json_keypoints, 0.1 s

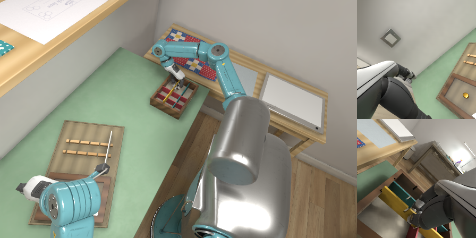R 403 -499 884, -6 4 -100, -99 15 6, 0, tips 15 40 125, 21 54 126, 4 55 125. L 504 260 1156, 0 0 -100, -100 0 0, 96, tips 15 12 123, 21 -106 124, 4 -106 125. Base. Camera 273 341 1779, 4 -58 -81, -92 -33 19
{"right": {"points": [409.5, -503.9, 1003.4, 412.5, -500.3, 883.0, 392.8, -497.3, 884.3], "thumb": [14.6, 40.1, 124.8], "index": [21.0, 53.9, 125.6], "middle": [3.8, 54.9, 125.2]}, "left": {"points": [504.3, 259.9, 1276.5, 446.3, 259.9, 1156.5, 562.3, 259.9, 1156.5], "thumb": [15.2, 12.0, 123.1], "index": [21.2, -105.7, 124.2], "middle": [4.1, -106.2, 125.3]}, "base": [0.0, 0.0, 0.000]}

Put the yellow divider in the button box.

{"right": {"points": [409.1, -504.1, 1001.5, 412.1, -500.6, 881.2, 392.4, -497.6, 882.4], "thumb": [15.8, 52.1, 120.6], "index": [20.0, 45.2, 122.2], "middle": [4.4, 50.4, 123.3]}, "base": [0.0, -0.2, 0.000]}
